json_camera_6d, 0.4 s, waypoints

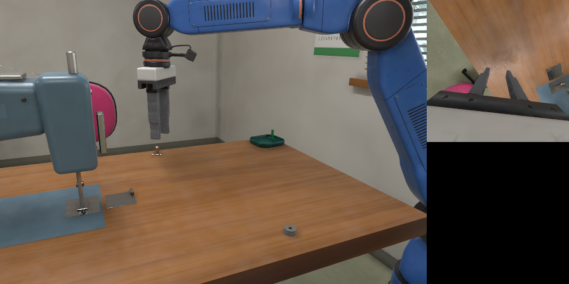R -139 -27 797, -1 95 30, -23 29 -93, 48. Camera 299, 2 -95 -30
{"arm": {"position": [-0.139, -0.027, 0.797], "rotation": [0.972, 0.081, -0.219, -0.233, 0.287, -0.929], "gripper": 0.048}}

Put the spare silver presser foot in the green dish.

{"arm": {"position": [-0.152, -0.025, 0.830], "rotation": [0.986, 0.070, -0.154, -0.168, 0.293, -0.941], "gripper": 0.048}}
